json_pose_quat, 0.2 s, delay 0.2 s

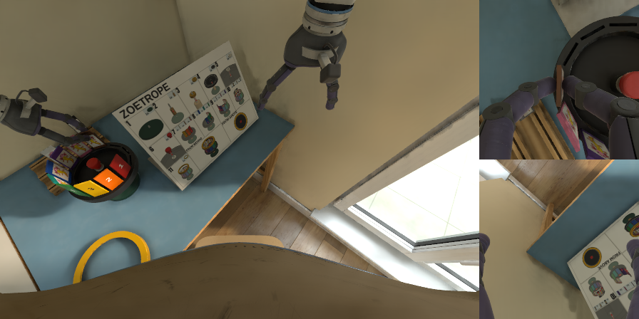R 391 -118 1043, 0 0 -100, 0 100 0, 126, tips 0 -74 146, 0 74 147. L 417 437 907, 24 -43 -87, -91 -41 -5, 4, tips 0 11 146, 0 -9 147. Base. Camera 90 2 1328, 50 0 -86, 0 -100 0
{"right": {"position": [0.391, -0.118, 1.043], "rotation": [0.001, 0.000, -1.000, 0.001], "gripper": 0.126, "thumb": [0.000, -0.074, 0.146], "index": [0.000, 0.074, 0.147]}, "left": {"position": [0.417, 0.437, 0.907], "rotation": [0.117, 0.808, -0.532, 0.225], "gripper": 0.004, "thumb": [0.000, 0.011, 0.146], "index": [0.000, -0.009, 0.147]}, "base": [0.000, 0.000, 0.000]}

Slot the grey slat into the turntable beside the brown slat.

{"right": {"position": [0.392, -0.118, 1.043]}, "left": {"position": [0.418, 0.437, 0.907], "rotation": [0.118, 0.806, -0.534, 0.226], "gripper": 0.018, "thumb": [0.000, 0.018, 0.146], "index": [0.000, -0.018, 0.147]}}
